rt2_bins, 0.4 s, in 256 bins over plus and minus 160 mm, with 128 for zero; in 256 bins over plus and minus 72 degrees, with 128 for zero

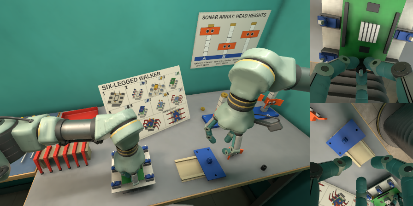R 345 -288 224, 0 0 -100, -34 94 0, 34, tips 0 -25 147, 21 13 146, -22 13 147. L 377 -6 93, 0 1 -100, 63 -77 -1, 9, tips 0 13 146, 11 -6 146, -12 -6 146. Base. Head -13 38. Camera 110 -22 606, 76 -18 -62, -23 -97 0

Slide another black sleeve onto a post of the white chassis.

0 128 125 133 128 128 128 198 128 128 128 127 127 128 129 127 128 128 128 128 128 128 128 255 128 131 130 133 126 132 124 125 131 128 128 128 128 128
